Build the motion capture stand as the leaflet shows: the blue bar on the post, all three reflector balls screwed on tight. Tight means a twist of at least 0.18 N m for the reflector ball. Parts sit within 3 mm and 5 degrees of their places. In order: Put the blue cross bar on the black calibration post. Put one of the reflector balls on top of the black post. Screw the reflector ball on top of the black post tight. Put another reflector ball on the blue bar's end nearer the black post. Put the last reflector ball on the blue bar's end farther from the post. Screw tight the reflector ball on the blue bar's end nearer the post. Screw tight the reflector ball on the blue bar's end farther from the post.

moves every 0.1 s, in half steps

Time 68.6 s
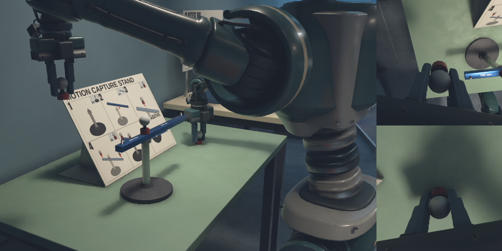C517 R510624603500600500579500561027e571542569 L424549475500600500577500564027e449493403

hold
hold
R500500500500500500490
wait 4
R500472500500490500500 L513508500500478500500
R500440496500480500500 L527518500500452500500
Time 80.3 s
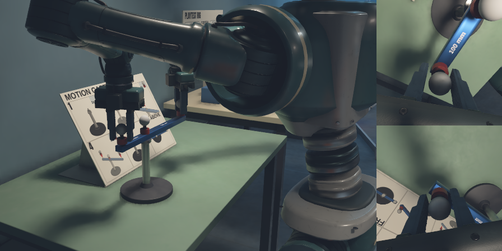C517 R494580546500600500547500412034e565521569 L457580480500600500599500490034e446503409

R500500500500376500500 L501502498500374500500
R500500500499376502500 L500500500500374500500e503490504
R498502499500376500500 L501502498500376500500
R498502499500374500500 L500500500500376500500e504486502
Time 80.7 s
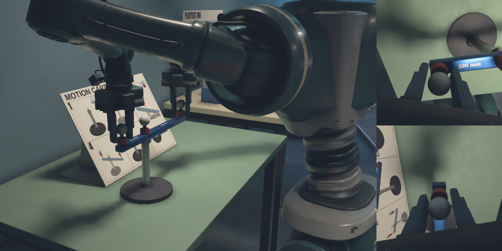C517 R493580546500600500598500482034e565521569 L457580480500600500570500572034e446501409

R501502498500376500500 L500500500500376500500
R502500501500376500500e502494501 L500498500501376498500e506482505
R502500501500376500500 L500500500501376498500
R500500500500376500500 L500500500500376500500
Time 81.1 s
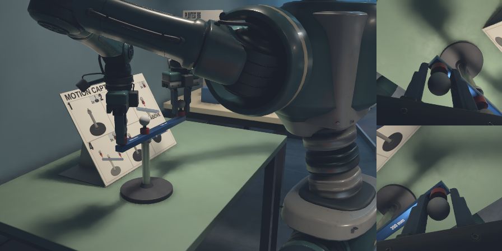C517 R493580546500600500582500557034e565521569 L457580480501600500499500600034e447498410

R501500498500374500500 L500500500500374500500e504486505
R500500500500376500500 L500498500500376500500
R500498500500384500500 L500500500500384500500e506482505
R500500500500424500500 L501500498500426500500
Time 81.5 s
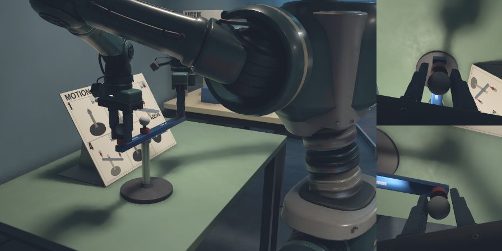C517 R493580546500600500498500600034e565521569 L457580480500600500416500554034e448495411

L500500500500470500500
hold
hold
R500500500500550500488 L500500500500550500488
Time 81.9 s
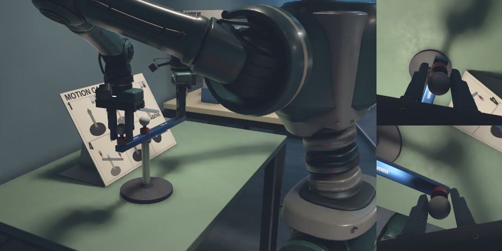C517 R493580546500600500485500599034e565521569 L457580480500600501410500543034e449494412

R500500500500600500500 L500500500500600500500
R500500500500622500500 L498500499500624500500e495514493
R500500500500624500500 L498500499500624500500
R500500500500624500500e498494499 L498502499500624500500e497508496
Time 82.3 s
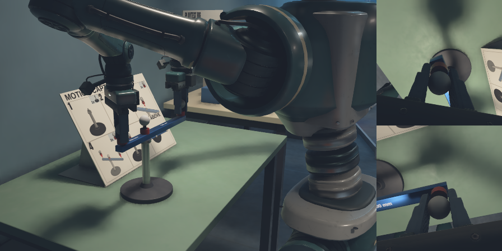C517 R493580546500600500559500581027e565521569 L457580480501600500466500594028e448498410

R499500502498626499500 L498502499500626500500
R501502503498624499490 L498502499500624500490
R501500503500626500500 L498502499500624500500
R501500503501624498500 L498502499502624501500e497510496
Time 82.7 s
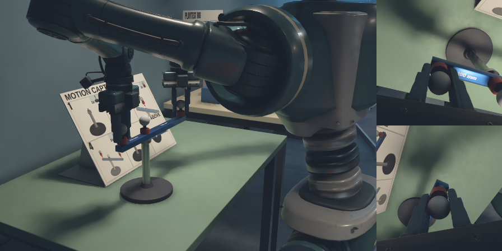C517 R493580545500600500600500504027e565521569 L457580480501600500553500585027e447501409

R502500501501624498500 L498502499502626501500
R502500501500626500500 L498502499500626500500
R502502501501626498500e500494500 L498500499500624500500e497510496
R502500501501624498500 L497500501500624500500
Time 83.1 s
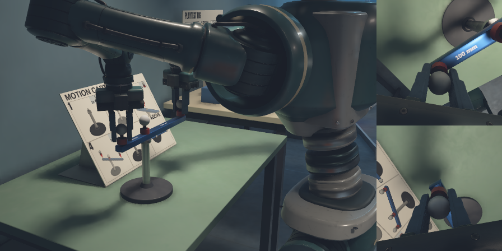C517 R493580545500600500565500424027e565521569 L457580480500600500599500512027e446503409

R502500501500624500500 L497500501500626500500
R502500501500624500500 L497500501502624501500e499506497
R502500501500624500500 L497500501502624501500
R502500501500626500500 L497500501499626502500
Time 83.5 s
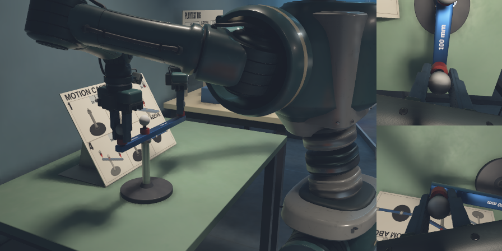C517 R493580545500600500494500400027e565521569 L457580480500600500579500438027e446505408

R503502499498626499500e500496500 L497502501501626503500e498508499
R503502499498624499500 L497502501502624501500
R503502499500624500500 L497502501500624500500
R503502499500624500500 L497502501502624501500e499506497
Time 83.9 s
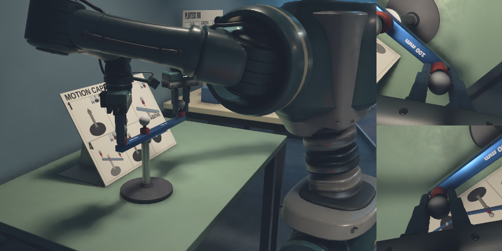C517 R493580545500600500412500452027e565520569 L457580480500600500490500401027e445507408

R503502499498624499500 L497500501502626501500
R501502498498626499500 L497500501500626500500
R501502498500626500500 L498500499502626501500e499506497
R501502498500624500500 L498500499502624501500
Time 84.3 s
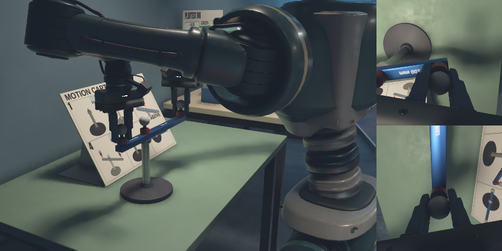C517 R493580546500600500408500539027e565520569 L457580480500600501416500446027e445508408

R500502500500608500500 L498500499500608500500
R498502499500526500500e498494499 L498500499500526500500e500500500
R498500499500436500515 L498500499500436500514
R498500499500386500507 L498500499500386500507e502490501
